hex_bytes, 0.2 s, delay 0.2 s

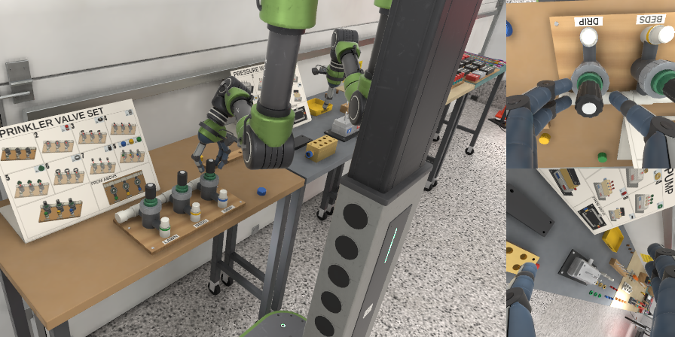R 333 531 1570, -8 71 70, -8 -71 71, 126, tips 0 -75 146, 12 74 147, -12 74 147. L -61 665 1133, 0 100 0, -76 0 -65, 43, tips 0 31 145, 12 -30 146, -12 -30 146. Camera 792, 5 50 86, 99 -11 0

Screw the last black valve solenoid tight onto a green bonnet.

800800800800800800000800800800800800800800800800800800800800800800C9980077F801800882800800882801
